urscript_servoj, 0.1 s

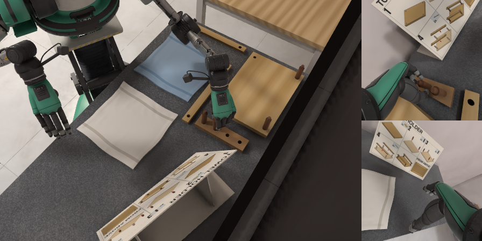R joints 70 63 -44 131 61 -95 56, 456 -198 213, 0 0 -100, 100 0 0, 96, tips 15 -12 123, 21 106 124, 4 106 125, -13 107 122, -28 104 102. L joints 43 28 -12 89 36 -81 -2, 619 267 67, -1 0 -100, -97 24 1, 18, tips 15 -24 124, 15 -70 125, 6 -43 74, -10 -40 66, -22 -40 59. Torso joints 231. Base. Camera 1093 -113 1077, -46 23 -86, 46 89 0
servoj([1.2210, 1.0920, -0.7691, 2.2906, 1.0643, -1.6536, 0.9781]) # right
rq_move(0) # right
set_thumb([0.015, -0.012, 0.123]) # right
set_index([0.021, 0.106, 0.124]) # right
set_middle([0.004, 0.106, 0.125]) # right
set_ring([-0.013, 0.107, 0.122]) # right
set_little([-0.028, 0.104, 0.102]) # right
servoj([0.7512, 0.4844, -0.2089, 1.5556, 0.6211, -1.4206, -0.0357]) # left
rq_move(208) # left
set_thumb([0.015, -0.024, 0.124]) # left
set_index([0.015, -0.070, 0.125]) # left
set_middle([0.006, -0.043, 0.074]) # left
set_ring([-0.010, -0.040, 0.066]) # left
set_little([-0.022, -0.040, 0.059]) # left
set_torso([0.231])
set_base([0.000, 0.000, 0.0000])

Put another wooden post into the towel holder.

servoj([0.7526, 0.4845, -0.2088, 1.5552, 0.6217, -1.4217, -0.0353]) # left
rq_move(206) # left
set_index([0.015, -0.069, 0.125]) # left
set_middle([0.006, -0.044, 0.074]) # left
set_ring([-0.010, -0.040, 0.065]) # left
set_little([-0.021, -0.039, 0.059]) # left
set_base([0.000, 0.000, -0.0001])
